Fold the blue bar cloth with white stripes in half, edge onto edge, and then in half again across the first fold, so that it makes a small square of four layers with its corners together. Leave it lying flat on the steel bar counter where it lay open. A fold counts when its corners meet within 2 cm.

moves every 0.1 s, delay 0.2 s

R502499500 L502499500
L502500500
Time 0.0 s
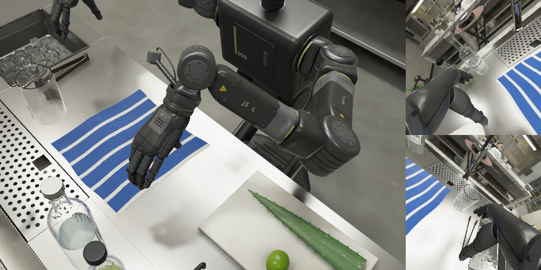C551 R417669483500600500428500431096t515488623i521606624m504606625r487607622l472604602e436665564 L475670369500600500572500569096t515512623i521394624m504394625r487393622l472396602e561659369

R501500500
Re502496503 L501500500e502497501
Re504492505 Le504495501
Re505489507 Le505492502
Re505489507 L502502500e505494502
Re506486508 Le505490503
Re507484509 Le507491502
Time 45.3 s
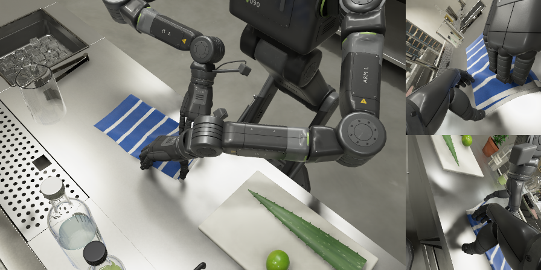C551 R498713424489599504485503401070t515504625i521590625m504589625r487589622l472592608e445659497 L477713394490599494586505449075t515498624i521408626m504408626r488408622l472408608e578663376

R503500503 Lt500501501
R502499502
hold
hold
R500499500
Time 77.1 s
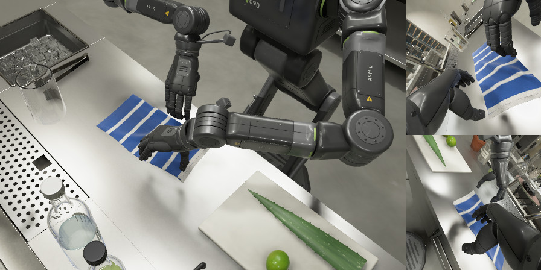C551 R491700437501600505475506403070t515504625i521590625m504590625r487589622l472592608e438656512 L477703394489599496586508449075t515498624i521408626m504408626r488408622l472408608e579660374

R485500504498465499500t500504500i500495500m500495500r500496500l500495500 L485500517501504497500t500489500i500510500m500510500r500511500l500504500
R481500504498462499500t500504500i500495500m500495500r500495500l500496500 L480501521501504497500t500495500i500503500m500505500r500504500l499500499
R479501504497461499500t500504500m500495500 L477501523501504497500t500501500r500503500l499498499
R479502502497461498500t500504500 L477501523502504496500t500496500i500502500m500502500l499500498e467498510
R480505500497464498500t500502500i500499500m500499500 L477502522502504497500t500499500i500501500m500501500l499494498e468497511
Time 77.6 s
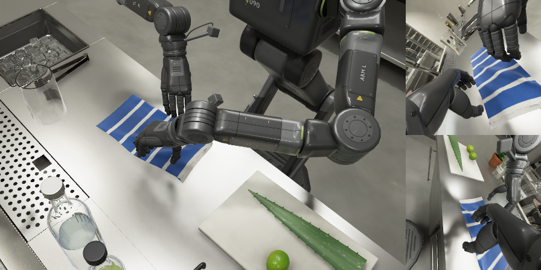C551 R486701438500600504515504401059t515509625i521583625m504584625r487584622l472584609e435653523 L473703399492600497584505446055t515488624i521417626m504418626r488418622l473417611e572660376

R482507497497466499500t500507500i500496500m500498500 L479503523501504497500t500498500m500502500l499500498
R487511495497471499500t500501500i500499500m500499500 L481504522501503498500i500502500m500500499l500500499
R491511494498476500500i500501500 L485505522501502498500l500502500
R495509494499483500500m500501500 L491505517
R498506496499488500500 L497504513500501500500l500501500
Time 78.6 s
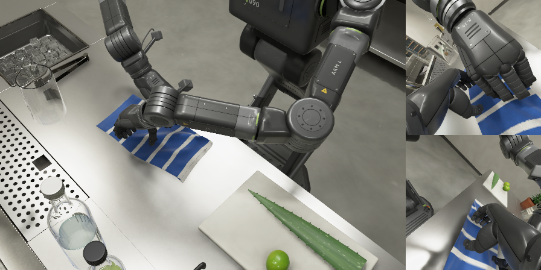C551 R475707435502600498579498439052t515513625i521580625m504580625r487581622l472583609e436655523 L460707415499600501579501439052t515486624i521419626m504419625r488419622l472417609e554661384

hold
hold
L502499499
R502499500
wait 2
R501499500
hold
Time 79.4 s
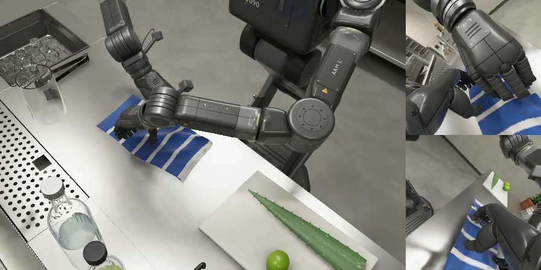C551 R475707435502600498579498439052t515513625i521580625m504580625r487581622l472583609e436655523 L460707415499600501579501439052t515486624i521419626m504419625r488419622l472417609e554661384

R500502500 L501502501
R501509500 L501509501
R501514500 L501514501
R501515500 L501515500
R501511500 L501511500
R501507501 L501507500
R501504501 L501504500
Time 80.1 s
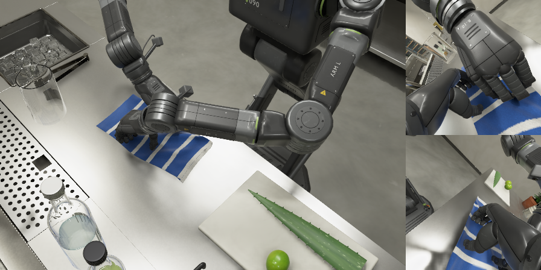C551 R475713435502600498579498439052t515513625i521580625m504580625r487581622l472583609e437658523 L460713415499600501579501439052t515486624i521419626m504419625r488419622l472417609e554664385

R501504501 L502505500
hold
L501504500
R500503501t500501500
Lm500500501
R501502501i500499500m500499500r500495500l500496500 Lt500496501i500504500m500504501r500504500l500504500
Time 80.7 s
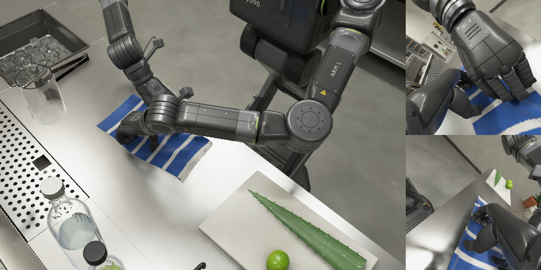C551 R475713434501600498579498439052t515513624i521580625m504580625r487581622l472583609e437658522 L460713415499600501579501439052t515487624i521420626m504419625r488419622l472417609e554664385

Rt500506500i500497500m500498500r500494500l500494500 L502503500t500494500i500503499m500501500r500506500l500505500
Rt501512499i500494500m500497500 Lt501488499i500506499m500502500l500505500
R501503500t501516498i500493499m500496499r500497500 Lt501483497i500507499m500503499r500504500l500504500
Rt501514498i500493499m500495499r500496500l500497500 L501503500t501486498i500507500m500504500r500503500l500503500
R501502501t501510498i500493499m500494499r500495500l500495500 Lt501490498i500506499m500505499r500505500l500504500
Rt501507499i500494500m500495500r500495500l500495500 Lt500494499i500506499m500505500r500505500l500505500
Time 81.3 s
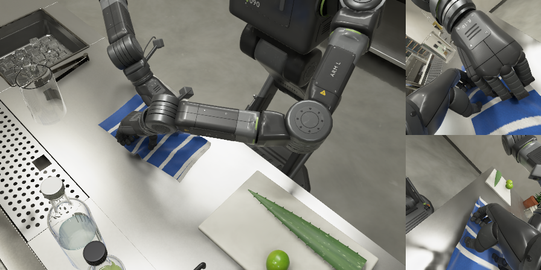C551 R475713434501600498579498439035t515525623i521573625m504577625r487575622l472577609e437658522 L460713415499600501579501439033t515474623i521427625m504424624r488426622l472424609e554664385

Ri500495500m500496500r500496500l500496500 L502503499m500504500r500505500l500505500
R501502501t500501500m500497500r500496500l500496500 Lt500501501i500502501r500504500l500504500
Rt500498501i500499500r500496500l500496500 Lt500504502i500500501m500501501l500503500
Rt499496502m500499501l500496500 L502503500r500503500l500503500
R500503501t499496502i500501501r500498500 L502504499t500504501m500501501
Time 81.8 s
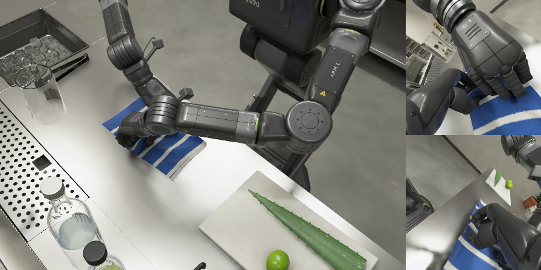C551 R475714434502600498579497439020t516533622i521566624m504570624r487568622l472570609e437659523 L460713415498600501579502439020t516467622i521434624m504430624r488432622l472430609e554664385

Rt499495502l500499500
Rt499493502i500502501m500501501r500502500l500503500 Lt499506502i500498501r499498500l500498500
Rm499500500r500503500 Lm500501501r499497500l500497500
Rr500503500l500504500 Lr500496500l500496500
R500503501t500497501i501500500r500498500l500498500 Lt500502501m500499500r500501500l500501500
Rt500501500i500498500m500499500r500495500l500495500 Lt500497500i500503500m500501500r500505500l500505500
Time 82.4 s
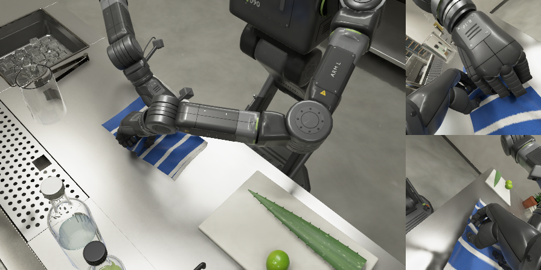C551 R475713434502600498579497439021t515532623i521567625m504569625r487567622l472569609e437659522 L460713415498600501579502439023t515470624i521433625m504431625r487433622l472431609e554664385

Rt500505499i500496499m501498500 L502504499t500493498i500505499m500502499
Rt500506499i500495499 Li500505499
Rt501508498i500495499m500497499 Lt501491498i500505499m500503500r500502500l501502500
R501502501t501507498i500496499r500499500l501499500 L502503500t501493498i500504499m500502500
Ri500496500m500498500r500498500l501498500 Li500503499m500502500
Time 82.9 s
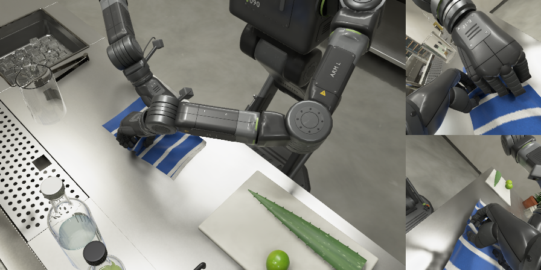C551 R475713434502600498579497439013t516537622i521563624m504566624r487563622l472565610e437659522 L459713415499600501579502439013t515464622i521438624m504433624r487437622l472435609e554664385

R501502501t500503499m500498500 Lt500496499i500503499m500502500r500502500l500502500
R501503501t500502500i500498500l500498500 L503503500i500502500
Rt500503500i500498499m500498500r500498500 Li500502500
Ri500497499l500498500 L502504500i500503500m500501501r500501500l500501500
Rt500503499m500498500 Lt500497499r500501500l500501500
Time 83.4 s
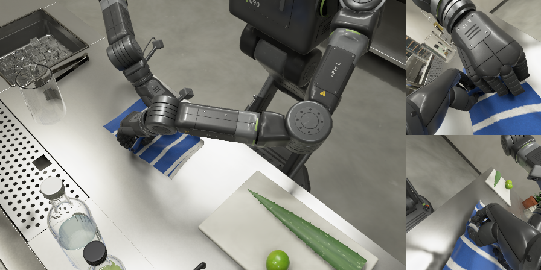C551 R475714434502600498579497439004t516542621i521559624m504563624r487561622l473563610e437659522 L460714415498600501579502439003t516458621i521441624m504437623r487440622l473438609e554665385

Rt500504499r500498500l500498500 Lm500501500r500502500l500501500
Lt500496499i500503499m500501500l500502500
Ri499497500m500499500 Lt500495499
hold
Ri500496499l500499500
Rt500505498i500496499m500498500r500499500 Li500504499m500501500r500501500
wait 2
R500503502502499501500t500499500i500499500m500501500r500502500l500502500 Lt500500499i500501500m500499501r500498500l500498500
Rt500493502i500503501m500502501r500505500l500505500 Lt499507502i500497501m500498501r500495500l500495500
R501503501502499501500t499483503i500511501m500509501r500511500l500510500 L502504499499499499500t499517503i500489502m500492502r500489500l500491500
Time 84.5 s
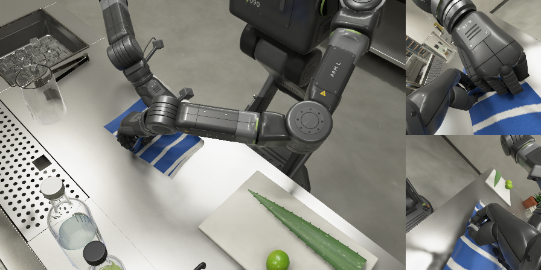C551 R475714434502600498579497439001t516542622i521558624m504560624r487557622l473559609e437659522 L459714415498600501579502439002t516458622i521442624m504439624r487443622l473440609e554665385

Rt499479502i500515501m500513501r500509499l500509500 Lt499521502i500485501m499488501r501491499l500490500
Rt499479502i500516501m500513501r500509500l500509500 Lt500521501i500484501m499487501r500491499l500490500
Rt500483501i500511501m500509501r500506500l500507500 Lt500517501i500488500m499490501r500494500
Rt500487500i501507500 Lt500512501i500492500m500494501
Rt501488500i501506500m500505500r500504500l500504500 Lt501511501i500492500m500494501r500496500l500496500
